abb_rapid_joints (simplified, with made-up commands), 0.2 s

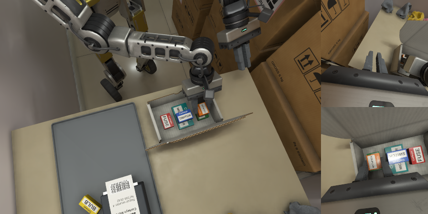R joints 39 -12 -33 59 -13 -82 58, 579 -31 45, 46 -20 -86, -40 -92 0, 35. L joints 30 26 -37 101 17 -63 29, 576 135 133, 75 -18 -64, -24 -97 0, 11. Torso joints 466. Base. Camera 607 -250 642, -20 19 -96, 67 74 1
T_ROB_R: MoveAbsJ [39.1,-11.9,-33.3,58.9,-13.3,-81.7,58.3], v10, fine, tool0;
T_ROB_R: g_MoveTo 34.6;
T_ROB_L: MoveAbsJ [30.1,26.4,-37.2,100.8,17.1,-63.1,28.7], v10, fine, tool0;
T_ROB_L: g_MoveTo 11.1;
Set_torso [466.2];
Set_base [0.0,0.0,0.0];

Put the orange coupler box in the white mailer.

T_ROB_R: MoveAbsJ [39.0,-11.9,-33.4,58.8,-13.3,-81.6,58.4], v10, fine, tool0;
T_ROB_R: g_MoveTo 49.6;
Set_base [-0.1,0.0,0.0];
